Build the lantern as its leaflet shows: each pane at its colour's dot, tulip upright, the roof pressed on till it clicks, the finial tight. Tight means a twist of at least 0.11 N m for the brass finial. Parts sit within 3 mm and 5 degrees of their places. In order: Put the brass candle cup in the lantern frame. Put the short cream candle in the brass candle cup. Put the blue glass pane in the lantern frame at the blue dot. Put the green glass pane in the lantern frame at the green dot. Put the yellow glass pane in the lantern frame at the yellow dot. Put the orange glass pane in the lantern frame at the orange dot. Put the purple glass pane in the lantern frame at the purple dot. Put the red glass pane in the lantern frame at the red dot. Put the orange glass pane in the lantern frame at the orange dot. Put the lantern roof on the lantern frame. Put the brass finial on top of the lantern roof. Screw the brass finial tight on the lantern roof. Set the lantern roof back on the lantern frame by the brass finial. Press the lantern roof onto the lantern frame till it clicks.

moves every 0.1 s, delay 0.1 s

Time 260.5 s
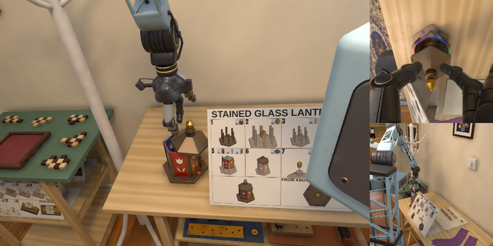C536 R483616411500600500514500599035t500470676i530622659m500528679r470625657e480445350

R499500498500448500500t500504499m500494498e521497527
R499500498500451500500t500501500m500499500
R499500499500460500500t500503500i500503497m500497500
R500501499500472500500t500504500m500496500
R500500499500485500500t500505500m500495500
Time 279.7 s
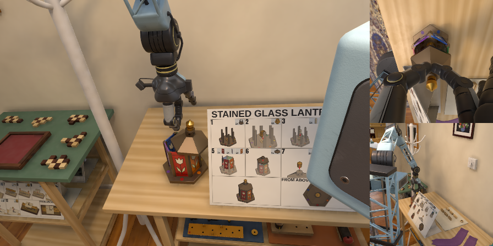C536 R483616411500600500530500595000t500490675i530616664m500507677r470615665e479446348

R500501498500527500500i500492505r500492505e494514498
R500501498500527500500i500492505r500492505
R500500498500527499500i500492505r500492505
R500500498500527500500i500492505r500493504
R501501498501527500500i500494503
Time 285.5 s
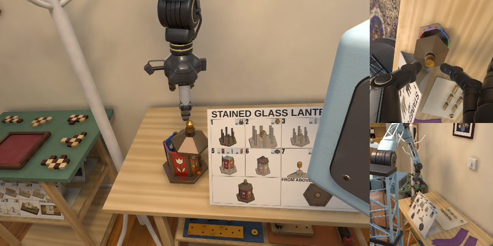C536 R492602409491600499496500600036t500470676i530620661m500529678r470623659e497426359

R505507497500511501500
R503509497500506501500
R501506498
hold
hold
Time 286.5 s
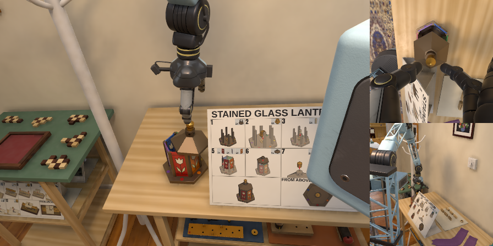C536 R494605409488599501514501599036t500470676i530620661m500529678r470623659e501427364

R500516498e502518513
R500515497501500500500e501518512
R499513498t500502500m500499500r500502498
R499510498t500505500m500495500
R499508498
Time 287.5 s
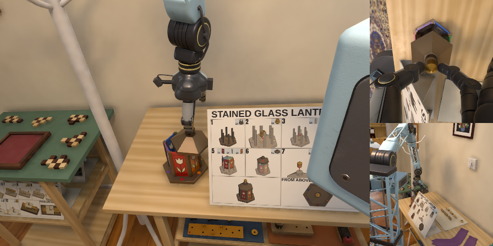C536 R494614409489599502514500599024t500475676i530620661m500522678r470622660e502434369

Rt500513496i500501499m500485494r500499500
Rt500520493i500497502m500476489r500496504
R500498498t500520492i500494504m500474488r500493506
R500493499t500520492i500494504m500473487r500493505
R498489499i500497502r500493505
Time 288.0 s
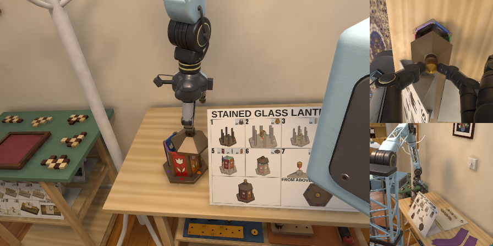C536 R494614409489599501514500599020t500477675i530613667m500520678r470616664e502434369

R495487499500501499500r500493504
R491490499500501497500i500502499r500493504
R487496499500500496500r500493504
R485501499500500495500r500492504
R485502501500501495500
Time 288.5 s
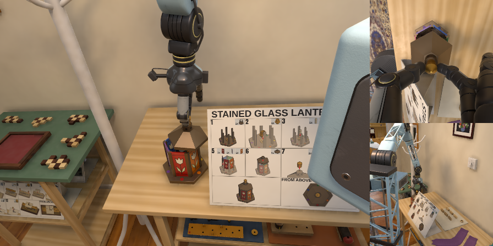C536 R491609409492600501515500599020t500477675i530607671m500520678r470606671e494433360

R485501502500501496500r500494503
R486501501500501496500r500494503
R489502500500501497500
R492503500500500498500
R497504499
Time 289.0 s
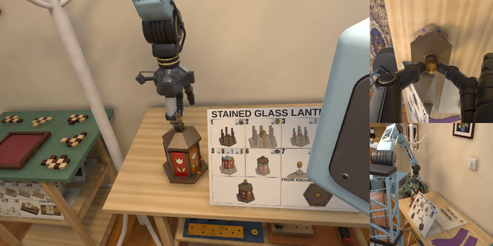C536 R484610411499600500517500599020t500477675i530608670m500520678r470596676e481440349

hold
R499500498501500500500
hold
hold
R500499499
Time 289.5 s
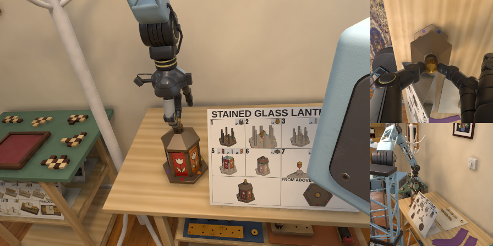C536 R483611411500600500517500599020t500477675i530608670m500520678r470595676e480441348

hold
R500501498
R499502497500499500500
R499504497
R500504498501499499500
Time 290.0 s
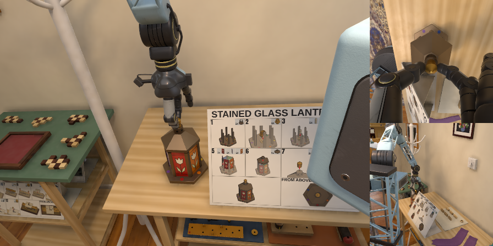C536 R483612410500600500516500599020t500477675i530608670m500520678r470595676e480442348

R501505498
R500505498
R500505498
R500505499
R500505499
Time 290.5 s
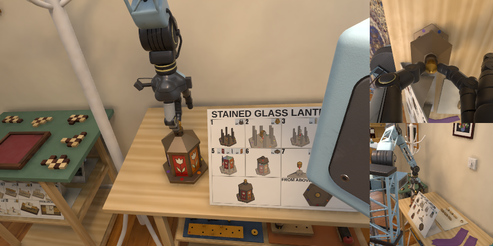C536 R483614410501600501515499599020t500477675i530608670m500520678r470595676e479444348

R500504499
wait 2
R500503499
R500504499
R500505499
R500506499
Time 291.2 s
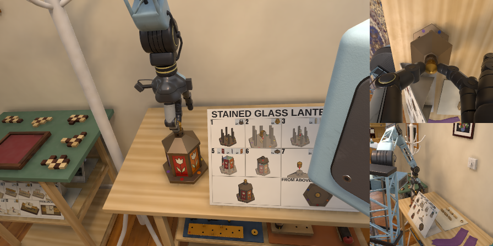C536 R483615410500600501515499599019t500477675i530608670m500520677r470595676e479445349

R500507499
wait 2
R500502499500500500500t500521492m500468486
R500499499t500516494m500475490
R500499499t500506498m500491497
Rt500500499m500500499
Rt500499500m500501500
hold
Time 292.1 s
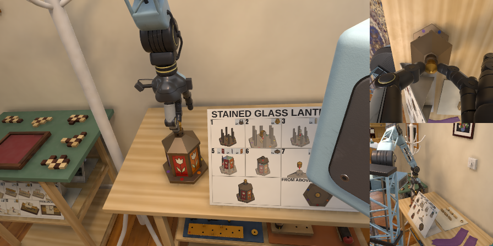C536 R483615410500600501515499599023t500476675i530608670m500522677r470595676e480444349

Rt500500499m500501500
Rt500498500m500502500
Rt500493500i500505496m500508500r500510495
Rt500489500i500511492m500509500r500517491
Rt500492500r500519489
Ri500508494r500516489
Ri500505496r500512491
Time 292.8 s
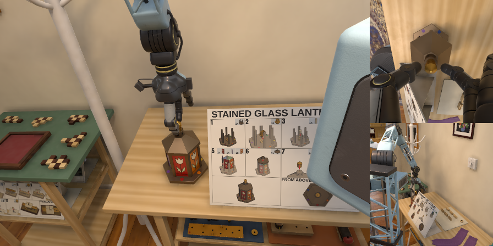C536 R484615411500600501515499599041t500466675i530614666m500530678r470610669e480444349

Ri500505496m500501500r500510492
Ri500505496
R500501499i500505495r500503497
R500506499i500504496e503511510
R499512498501500500500i500505496e502515511
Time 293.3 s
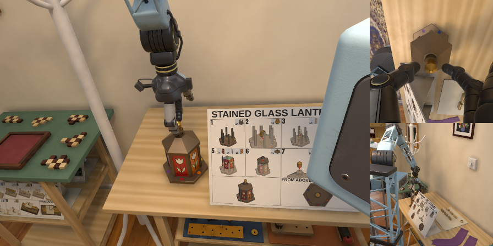C536 R484615411500600501515499599044t500465675i530621660m500532678r470624658e480444349

R499515498502500500500i500505496r500504497e503517513
R499515499502500500500t500501501m500499501r500503497
R500513499t500504501m500496501
R500509498501500500500r500501499
R500505498t500505500m500494500
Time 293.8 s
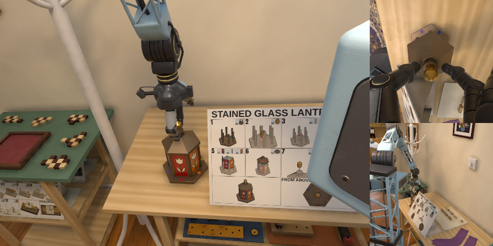C536 R483622411501600503515497599042t500466676i530624658m500531678r470624657e479449350

Rt500506500m500494500
Rt500506500m500494500
Rt500506500m500494500
Rt500501499m500498499
Rt500509497i500499500m500486495r500497503
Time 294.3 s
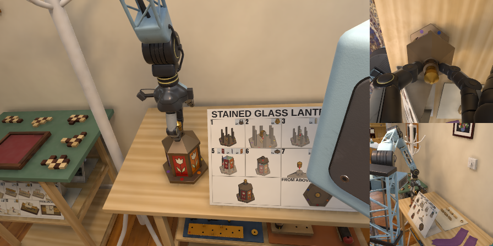C536 R483623411501600503515497599029t500472677i530623658m500524679r470625657e479450351

Rt500518493i500496503m500474488r500493506
Rt500524490i500493506m500465483r500493506
Rt500523491i500493505r500492506
R500501499t500523491i500495504m500467485r500492506
R500502499i500495503r500492506
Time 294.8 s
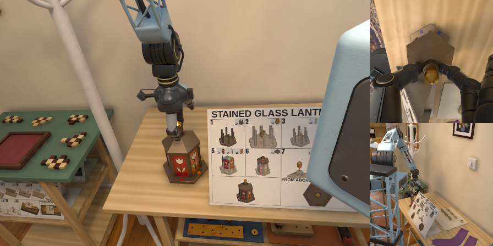C536 R483623411501600503515497599025t500474675i530613667m500522678r470616664e479450351

R500503499i500494504r500492505
R500504499r500492505
R500505499i500494504r500492505
R500506499r500492505
hold
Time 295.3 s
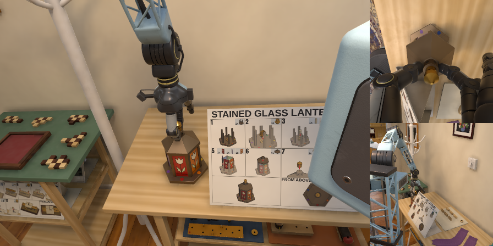C536 R483623410501600504515496599025t500474675i530605672m500522677r470604672e479450351

hold
R500504499
R500502499
R500501499
R500499499
hold
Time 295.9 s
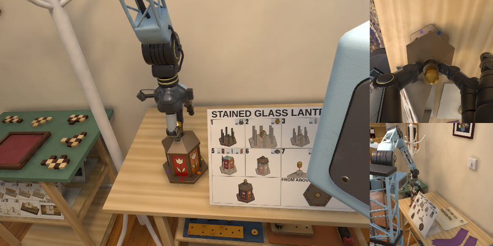C536 R483623410501600504515496599025t500474675i530603673m500522678r470600675e479450351

hold
Rt500512496m500482494
R500500500t500501500m500499500
Rt500499500m500501500
R500500499
R500497499t500500499m500501500
R499493499499500500500m500501500
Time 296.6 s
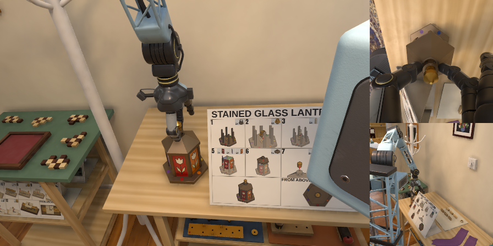C536 R483623411501600503515497599030t500471676i530603673m500524678r470600675e479450351

R499489499t500497500m500504500
R500488499499500500500t500497500m500503500
R500488498498500500500
R499490498t500501500i500521484m500498500r500525482
R499492498t500505500m500495500
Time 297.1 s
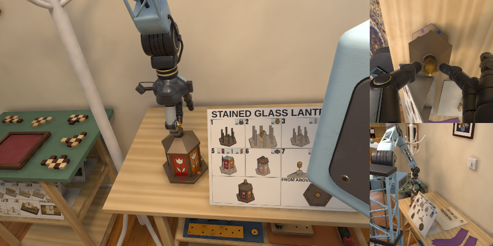C536 R484617411500600501515499599036t500468676i530604673m500527678r470600674e479446349

R499495498
Rt500505500i500507494m500495500
R500500499t500505500m500495500
Rt500505500m500495500
R500500499t500501500m500499500
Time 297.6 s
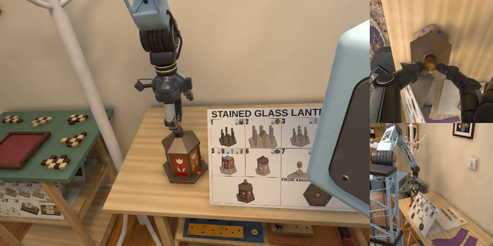C536 R483615411501600501515499599024t500474676i530625657m500520678r470624657e479445349

R500500499500500501500t500504498i500498502m500493497r500498502
Rt500509496i500493506m500486494r500493506
Rt500513495i500493506m500481492
Ri500492506m500483493r500492506
R500500498500501500500i500492506r500492506
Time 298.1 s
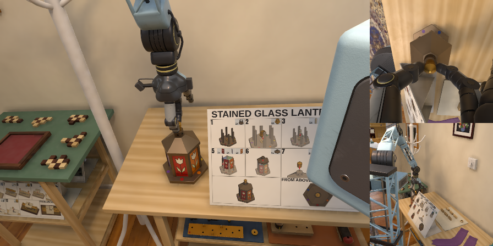C536 R483615411500600500515500599021t500475675i530619662m500518677r470618662e480444349

R500501498500502500500i500492506r500492506
R500501498500503500500i500492505r500492505
R500501498500504500500i500492505r500492505
R500501499500504500500i500492505r500492505
R500500499500504500500i500492505r500492505
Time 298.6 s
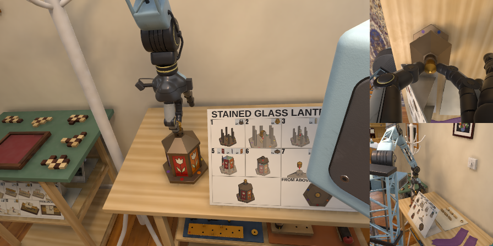C536 R483615411500600500520500598021t500475675i530607670m500519677r470606670e480444349

R500500499500503500500i500493504r500492504e500509505
Re500509505
R500500498500500500500e507503512
Ri500498501r500497501
hold
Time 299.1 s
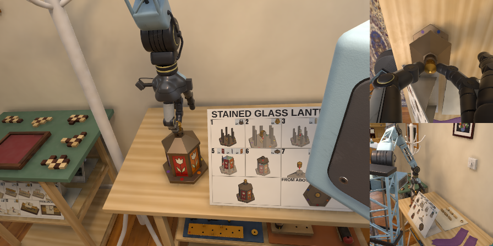C536 R483615411500600500522500598021t500475675i530599675m500519677r470597675e479445349

hold
hold
R500500498500497500500
R500500499500495500500
R500499499500496500500
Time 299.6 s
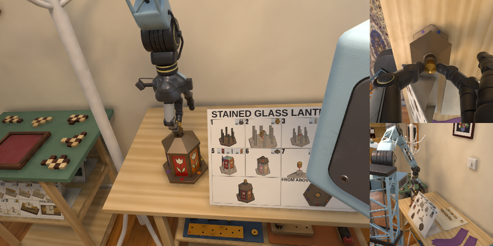C536 R483615411500600500519500598021t500475675i530598675m500519677r470595676e480444349

R500498499
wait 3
R500499498t500506498m500491497
R500500498t500500499m500499500
Rt500499500m500501500
R500499498
R500491498t500499500m500501500
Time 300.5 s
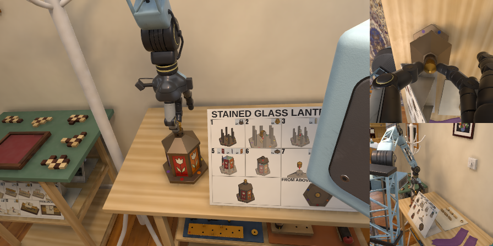C536 R484615411500600500517500599024t500473675i530598675m500520678r470595676e480444350

R500481499
R500468498t500495500i500502499m500505500r500502499
R498461497t500498500i500514492m500504500r500515492e503478490
R492458497500500499500t500495500i500516490m500507500r500517491e501479486
R487461496t500493500i500515490m500509500r500516490e500483486
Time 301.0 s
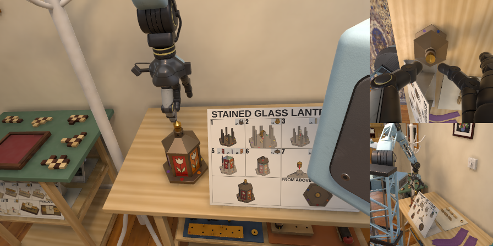C536 R483601411499600500517500599031t500470676i530605671m500524678r470603672e481435345

R485467497t500490500i500513490m500511500r500515489e501487490
R486474496t500489500i500511491m500512500r500513490e501492494
R489482498t500488500i500508493m500512500e501497499
R491489497t500488500i500505496m500512500r500505496e502501504
R495495498t500487500m500511500e503503509
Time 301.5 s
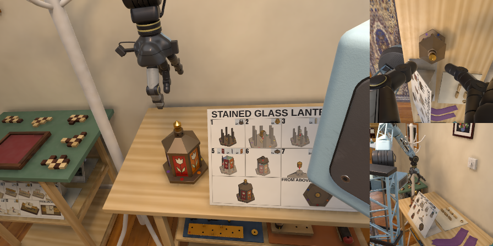C536 R477587410500600500517500599061t500457676i530623658m500540678r470623658e480426335

Rt500491500m500509500e504505513
R500500499t500495500m500505500
Rt500499500
hold
hold
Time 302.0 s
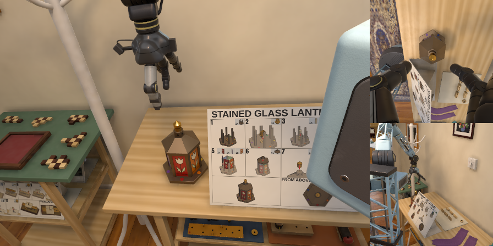C536 R476586410500600500517500599080t500447676i530625657m500550678r470624657e480425334

hold
hold
hold
hold
hold
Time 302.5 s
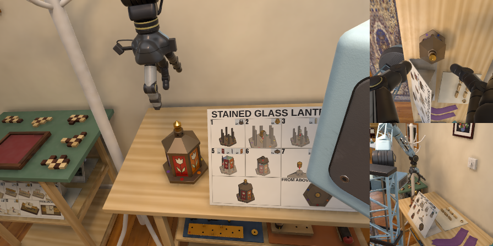C536 R476586410500600500517500599080t500447676i530625657m500550678r470624657e480425334

hold
hold
hold
hold
hold
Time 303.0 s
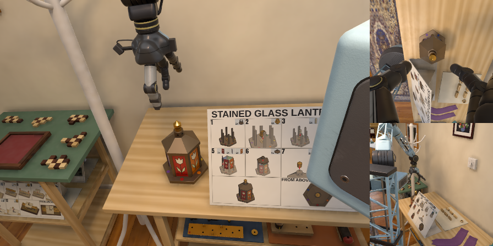C536 R476586410500600500517500599080t500447676i530625657m500550678r470624657e480425334

done
